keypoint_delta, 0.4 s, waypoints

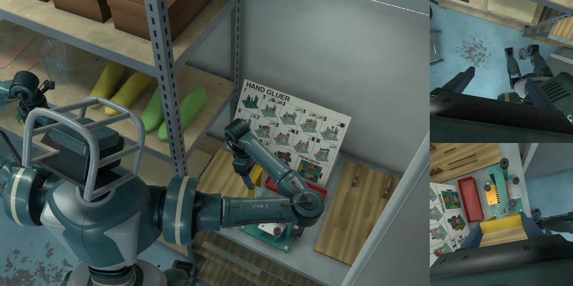R 107 1185 791, 31 94 -15, -48 1 -88, 74. L -511 989 812, 0 100 0, 88 0 -47, 110. Base. Camera 1421, -2 79 62, 100 2 0

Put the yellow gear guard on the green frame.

R495510489495500491504499508 L500500500 B500500500
